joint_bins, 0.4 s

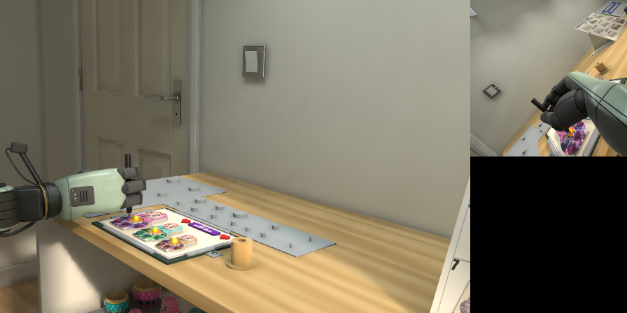R joints 84 -5 100 88 -60 -3, 368 -405 907, 97 22 -8, 23 -96 13, 5, tips 20 43 148, 28 68 149, 6 67 150, -16 63 145. Torso joints 593. Camera -414 -1090 1140, 86 48 -18, 49 -87 3

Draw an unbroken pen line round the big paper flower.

128 128 132 126 128 132 0 128 128 128 128 128 128 128 128 128 128 128 128 128
